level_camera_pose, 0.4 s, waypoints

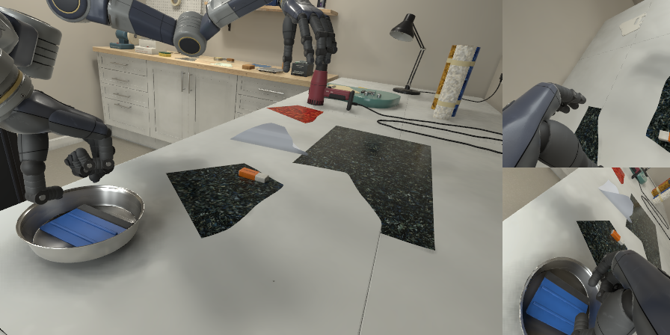R -204 209 342, 12 99 -4, 46 -2 89, 23, tips 16 20 107, 17 73 108, 6 44 73, -10 40 64, -22 40 58. L 102 51 647, 8 97 -25, -30 26 92, 96, tips 15 12 123, 21 -106 124, 4 -106 125, -13 -107 122, -28 -104 102. Camera 282, 4 41 91, 100 -9 0
R449552336512599496546498589023t500500500i500500500m500500500r500500500l500500500 L525513412508597475470526592096t500500500i500500500m500500500r500500500l500500500

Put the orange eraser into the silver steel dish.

R449551336512599496546498589024t501500502i500502503m500500501r500500502l500500502 L526513412
